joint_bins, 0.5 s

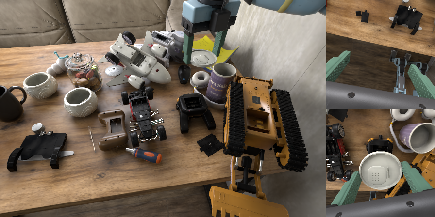R joints 135 28 -84 77 -82 103 -144, 593 -169 218, 0 0 -100, 26 -97 0, 76. L joints 169 71 -101 106 114 -116 40, 409 404 315, 0 0 -100, 0 -100 0, 110. Torso joints 303. Camera 223 -12 451, 65 -10 -75, -15 -99 0

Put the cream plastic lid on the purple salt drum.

126 139 127 101 119 130 89 163 128 128 128 128 128 128 128 255 128
